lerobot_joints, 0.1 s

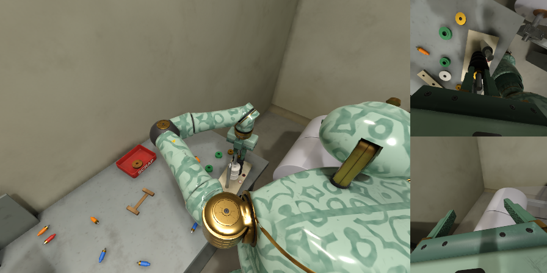R joints 26 4 13 144 148 106 145, 520 -342 1008, 92 -20 -34, -21 -98 2, 110. L joints 108 32 -93 113 -120 107 10, 447 104 930, -1 0 -100, -60 -80 1, 21. Torso joints 241. Base. Camera -115 312 1594, 72 -8 -69, -11 -99 1
{"right_j1.pos": 25.8, "right_j2.pos": 3.7, "right_j3.pos": 13.3, "right_j4.pos": 143.6, "right_j5.pos": 147.7, "right_j6.pos": 106.2, "right_j7.pos": 144.6, "right_grip.pos": 100, "left_j1.pos": 107.5, "left_j2.pos": 32.4, "left_j3.pos": -92.7, "left_j4.pos": 113.2, "left_j5.pos": -119.5, "left_j6.pos": 107.2, "left_j7.pos": 10.0, "left_grip.pos": 19, "t1.pos": 241.3, "forward.pos": 0.0, "left.pos": 0.0, "turn_left.pos": 0.0}

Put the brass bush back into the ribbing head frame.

{"right_j1.pos": 25.8, "right_j2.pos": 3.7, "right_j3.pos": 13.4, "right_j4.pos": 143.6, "right_j5.pos": 147.7, "right_j6.pos": 106.3, "right_j7.pos": 144.6, "right_grip.pos": 100, "left_j1.pos": 107.5, "left_j2.pos": 31.8, "left_j3.pos": -93.1, "left_j4.pos": 112.7, "left_j5.pos": -119.7, "left_j6.pos": 107.4, "left_j7.pos": 9.9, "left_grip.pos": 33, "t1.pos": 241.1, "forward.pos": 0.0, "left.pos": 0.0, "turn_left.pos": 0.0}
